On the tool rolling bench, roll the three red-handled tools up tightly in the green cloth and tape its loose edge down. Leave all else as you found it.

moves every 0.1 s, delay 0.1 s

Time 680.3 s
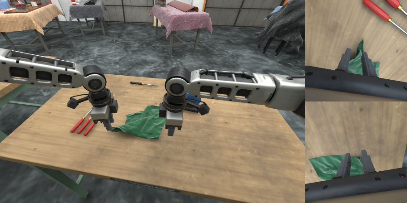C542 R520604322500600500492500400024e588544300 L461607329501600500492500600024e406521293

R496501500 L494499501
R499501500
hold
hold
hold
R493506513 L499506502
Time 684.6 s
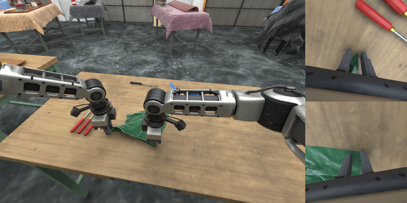C542 R507620319500600500492500400018e576554302 L458620332500600500494500600020e407529296

hold
R500502500500500500497 L500501500500500500497
hold
hold
hold
R500502500500500500497 L500501500500500500496
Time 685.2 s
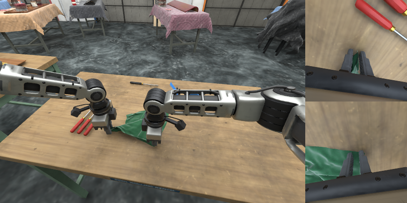C542 R506620319500600500492500400016e576554302 L458620332500600500494500600017e407529296

hold
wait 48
R500502500501500500497 L500501500500500500497
Re499497501
hold
hold
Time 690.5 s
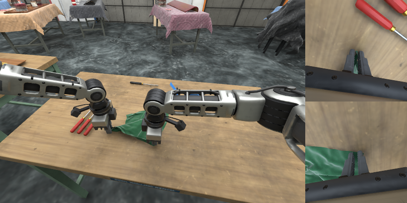C542 R506620319500600500492500400010e576553302 L458620332500600500494500600010e407529296

hold
hold
R501502501500500500497 L500501500500500500497
hold
R500502501500500500505
L500501501500500500504
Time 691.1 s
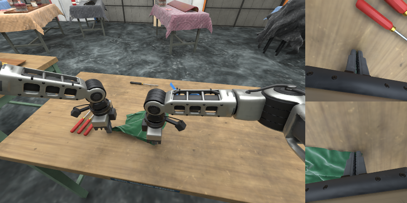C542 R506620319499600500492500400003e576553302 L458620332500600500494500600004e407529296

R500502500500500499497 L500501501500500500497
L500501500500500500497
R500502500500500500500
R500502501500500500507 L500501500499500500505
hold
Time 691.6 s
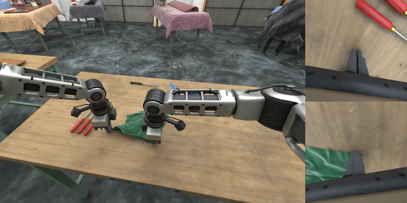C542 R506620319500600500492500400000e575553302 L458620332500600500494500600004e407529296

R500502500
R500502500500500500497
hold
hold
R500502500500500500507
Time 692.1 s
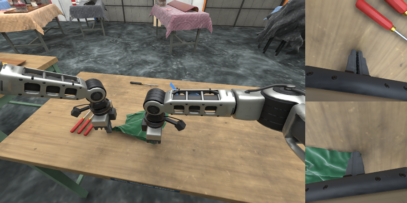C542 R506620319500600500492500400000e575553302 L458620332500600500494500600004e407529296

hold
hold
R500502499500500500497
hold
R500502500500500500507
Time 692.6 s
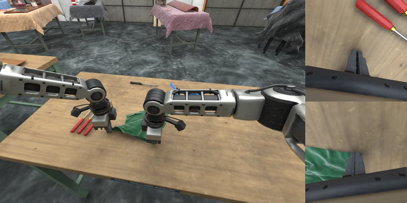C542 R506620319500600500492500400000e575553302 L458620332500600500494500600004e407529296

hold
hold
R501502500500500500497
hold
R500502500500500500507
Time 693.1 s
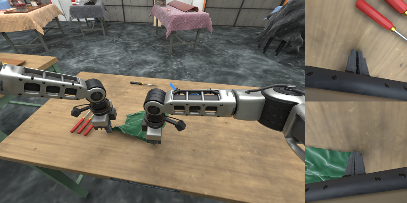C542 R506620319500600501492501400000e576553302 L458620332500600500494500600004e407529296

hold
hold
R500502500499499500497
hold
R500502500500500500505
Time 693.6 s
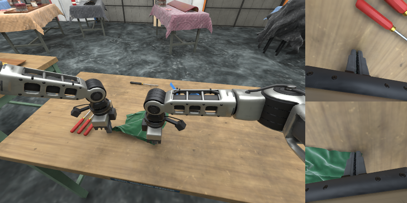C542 R506620319499600500493500400000e576553302 L458620332500600500494500600004e407529296

R500502500500500500507
hold
R500502500500500499497
hold
R500502500500500500507
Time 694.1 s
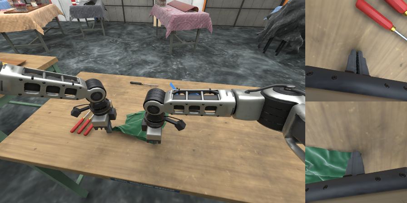C542 R506620319500600500493500400000e575553302 L458620332500600500494500600004e407529296

hold
R500502499500500500497
hold
R501502500500500500507
hold
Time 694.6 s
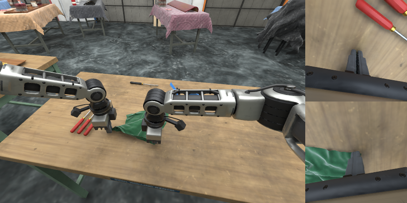C542 R506620319500600500492500400004e576553302 L458620332500600499494500600004e407529296

R500502500500500500497
hold
R500502500500500500507
hold
hold
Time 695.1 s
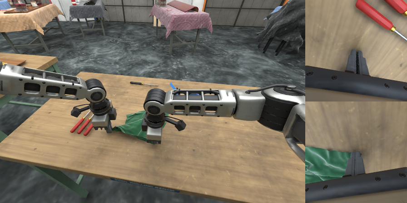C542 R506620319500600500492500400004e576553302 L458620332500600499494501600004e407529296

R500502500500500500497
hold
R500502500500500499507
hold
hold
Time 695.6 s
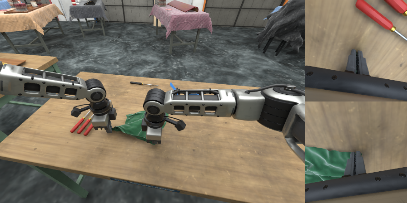C542 R506620319500600500492500400004e575553302 L458620332500600499494501600004e407529296

R500502500500500500497
hold
R500502500500500500507
hold
hold
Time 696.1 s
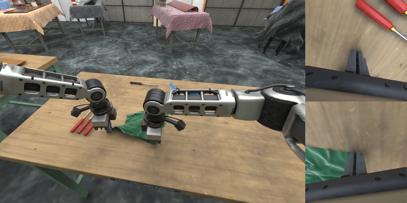C542 R506620319500600501492501400004e575553302 L458620332500600499494501600004e407529296

R500502499499500500495 L500501500500500500495
hold
R500502500500500500500
hold
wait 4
R501496500
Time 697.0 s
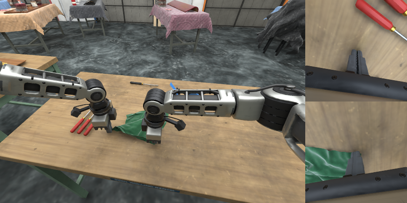C542 R506620319500600500492500400000e575553302 L458620332500600500494500600002e407529296

R501491500500500500514
R500492500500500500509
R499496499500500500507
R498497498
R498498498500500500512
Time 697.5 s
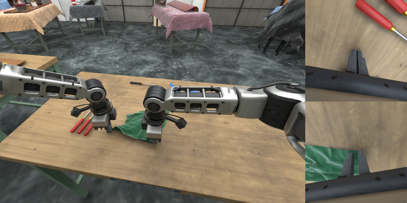C542 R506617319500600500492500400016e576551302 L458620332500600500494500600002e407529296

R498499499
hold
hold
R500500500
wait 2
R497502498498503500500
R495503497497506500500
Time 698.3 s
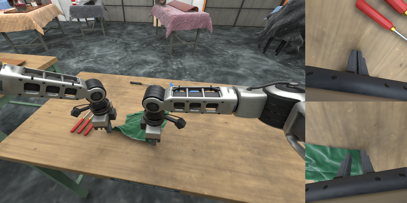C542 R506617318500600500492500400024e575552302 L458620332500600500494500600002e407529296

R496504497497507501500
R497504498497506501500
R499505499498504500500
R499506500
R500506501
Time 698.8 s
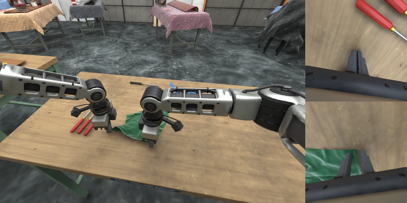C542 R504619317499600495482495402024e573554302 L458620332500600500494500600002e407529296

R500504500500500500496
hold
R500502499500500500497
hold
R501502500500500500496
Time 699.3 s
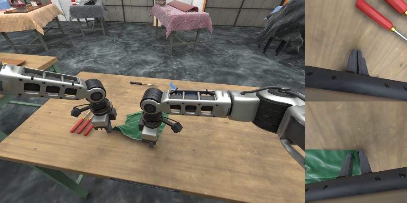C542 R504620317499600495481495402017e573554302 L458620332500600500494500600002e407529296

hold
R500502500500500500497
hold
R501502500500499500497
hold
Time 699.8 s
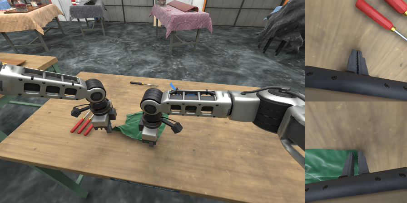C542 R504620317499600496482496402007e574554302 L458620332500600500494500600002e407529296

R500502500500500500497
hold
hold
R501502500
R501502500500500500500
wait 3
R503498504501499499500 L500497498500502500500
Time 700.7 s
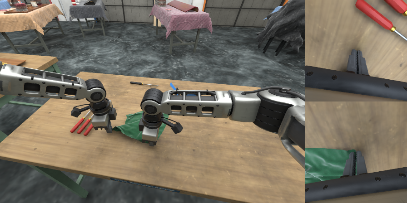C542 R504620317499600497482496402005e574554302 L458620332500600500494500600002e407529296

R505494509501497499500 L500493496500504500500
R505490511501496500500 L501489496500504500500
R504487511501497500500 L501488497500504500500
R504486510501497500500 L501487498500505500500
R504487509501497500500 L501486499500505500500
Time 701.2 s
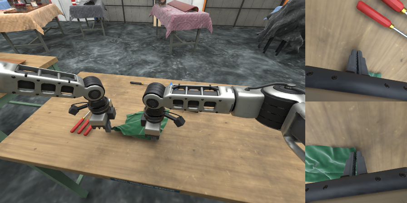C542 R506615322500600498487498401005e575551302 L458616330500600500500500600002e406526294

R504486509501497500500 L501485499500505500500
R504484510501497500500 L500484500500504500500
R504483510501498499500 L500483502
R504481509e502486502 L501482503
R504480508e502486502 L502480504
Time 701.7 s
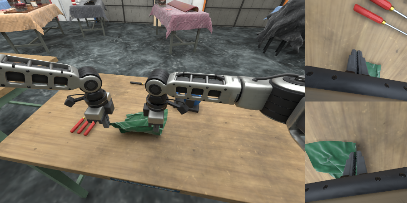C542 R508607327500600500492500400005e576545303 L459607330500600500507500600002e404522292

R505478509e503487501 L502477507
R505476509 L502476509
R504475509 L502475510
R503475510 L502475511
R502474509 L501475513
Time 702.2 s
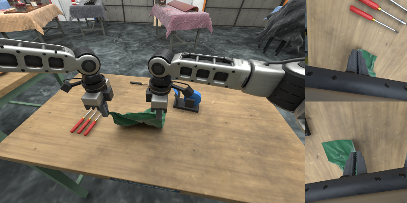C542 R511593332500600500492500400005e577538304 L460593334500600500507500600002e405517292

R503474509 L502475513
R504475509 L502475512e507488502
R503476509 L502476511
R502478509 L502478510
R502479509 L502479511
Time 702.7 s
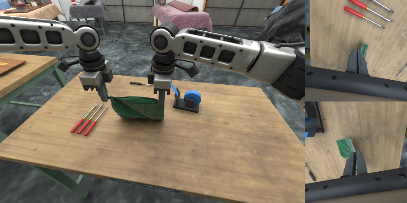C542 R512580337500600500492500400005e575532304 L460580341500600500507500600002e409512293

R503479509 L502479511
R503478510 L501478511
R502478511 L502477511
R502477512 L501478511e510490502
R502477512 L500479511
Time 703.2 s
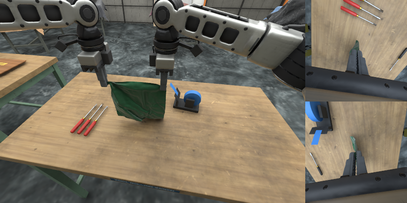C542 R513568343500600500492500400005e572525305 L461568347500600500507500600002e413508294

R502478511 L500478512
R502479510 L501478511
R502480510 L502480510
R502482509 L502483509
R502485508e493488498 L501486508
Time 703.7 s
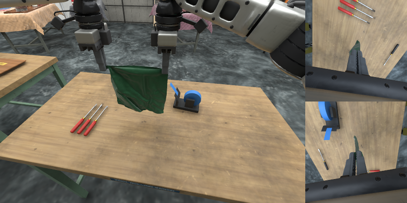C542 R515556349500600500492500400005e567519304 L462556353500600500507500600002e419505296

R501488506 L501488507
R500492504 L500491505
R500495503 L500495503
L499498501
hold
